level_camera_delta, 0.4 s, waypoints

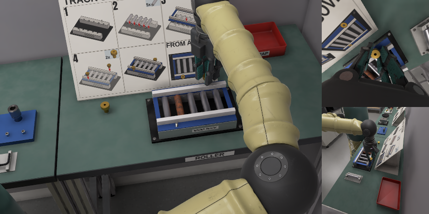R 75 761 797, -1 100 1, 69 1 -72, 22. Camera 1700, -5 74 67, 100 7 0

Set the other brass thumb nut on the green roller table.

R499482499500500500478
